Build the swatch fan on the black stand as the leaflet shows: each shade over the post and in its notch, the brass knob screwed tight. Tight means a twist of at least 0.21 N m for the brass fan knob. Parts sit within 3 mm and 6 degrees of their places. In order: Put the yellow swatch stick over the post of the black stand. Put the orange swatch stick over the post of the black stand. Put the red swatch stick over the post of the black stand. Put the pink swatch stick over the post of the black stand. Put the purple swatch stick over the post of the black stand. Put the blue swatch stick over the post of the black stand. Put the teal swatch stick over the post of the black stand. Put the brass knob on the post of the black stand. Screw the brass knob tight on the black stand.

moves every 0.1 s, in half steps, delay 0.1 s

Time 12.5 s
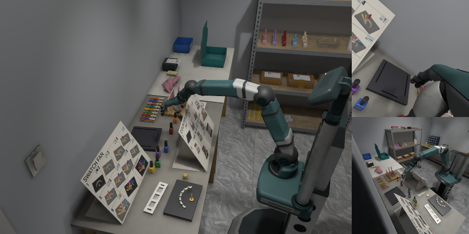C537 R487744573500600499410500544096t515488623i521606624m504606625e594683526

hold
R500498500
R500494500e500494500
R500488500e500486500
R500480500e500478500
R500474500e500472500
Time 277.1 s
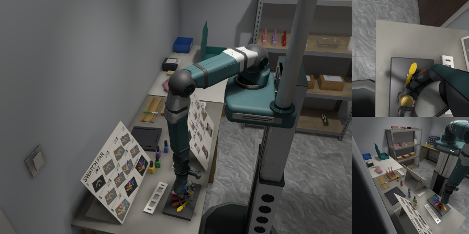C537 R508778470555580525427560468018t515530623i524563625m506564625e500631471

R501500512500612500500
R505500511499612502500
R507500511499612502500
R509500510500612500500
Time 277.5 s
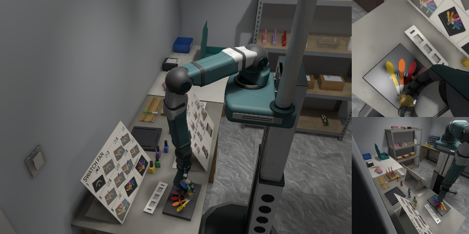C537 R508778471555580476427560532018t515530623i524563625m506564625e498631476

R510500508500612500500
R512500506500612500500
R513500503500612500500
R513500501500612500500
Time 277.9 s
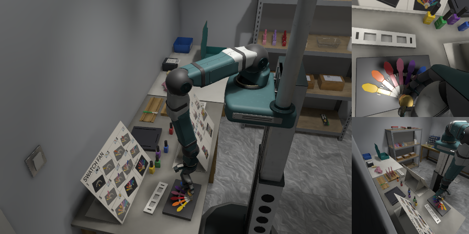C537 R509778471518580443475560576018t515530623i524563625m506564625e499632474

R512500499500612500500
R509500496500600498500
R507500496501578498500
R503500497501550498500
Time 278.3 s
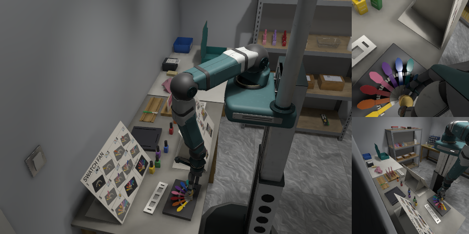C537 R509778471471579446537561570018t515530623i524563625m506564625e503633468

hold
R500500500500506500500
hold
hold
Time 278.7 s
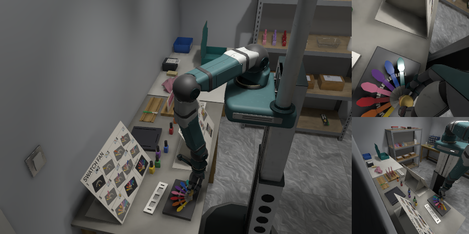C537 R509778471460579454552561560018t515530623i524563625m506564625e505633465

R500498500t501511497i499493498m500494498
R500496500501496498500t499500500i500500501m500499500
R498492500501478498500t500498500i500502500m500502500
R495488503500456500500t500496500i500503499m500504499
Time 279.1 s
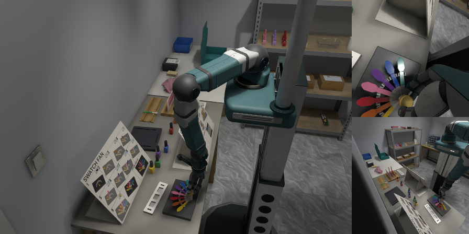C537 R509778471462580453550560562021t515529624i525565626m506565626e505632465

R493490504500428500500t500489500i500509499m500509499
R489494505500406500500t500489501i499511499m500511499
R488500503500398500500i499510499m500511499
R490502500500396500500i499504500m500504500
